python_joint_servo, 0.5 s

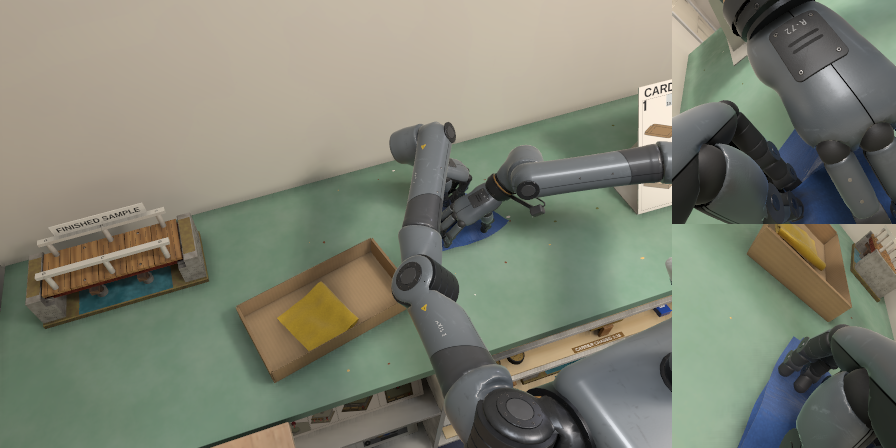R joints 80 59 -86 103 106 -37 -36, 580 -52 17, 13 0 -99, 11 99 2, 81, tips 16 -2 124, 28 97 124, 6 93 125, -17 93 121. L joints 74 10 -38 42 85 -82 -60, 659 -58 51, -4 0 -100, 11 99 0, 0, tips 16 -35 125, 24 -50 125, 6 -52 126, -13 -48 121. Torso joints 610. Camera -50 464 1027, 60 -19 -77, -38 -92 -7
right.servo_j([1.392, 1.028, -1.509, 1.798, 1.846, -0.646, -0.622])
right.gripper.move(0.081)
right.move_thumb(0.016, -0.002, 0.124)
right.move_index(0.028, 0.097, 0.124)
right.move_middle(0.006, 0.093, 0.125)
right.move_ring(-0.017, 0.093, 0.121)
left.servo_j([1.300, 0.176, -0.661, 0.733, 1.475, -1.435, -1.040])
left.gripper.move(0.000)
left.move_thumb(0.016, -0.035, 0.125)
left.move_index(0.024, -0.050, 0.125)
left.move_middle(0.006, -0.052, 0.126)
left.move_ring(-0.013, -0.048, 0.121)
torso.move(0.610)

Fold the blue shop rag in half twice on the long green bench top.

right.servo_j([1.389, 1.026, -1.509, 1.796, 1.846, -0.645, -0.625])
right.gripper.move(0.096)
right.move_thumb(0.017, -0.012, 0.122)
right.move_index(0.029, 0.105, 0.124)
right.move_middle(0.006, 0.105, 0.125)
right.move_ring(-0.018, 0.104, 0.121)
left.servo_j([1.301, 0.175, -0.661, 0.729, 1.476, -1.435, -1.042])
left.move_thumb(0.019, -0.056, 0.118)
left.move_index(0.023, -0.039, 0.121)
left.move_middle(0.006, -0.044, 0.122)
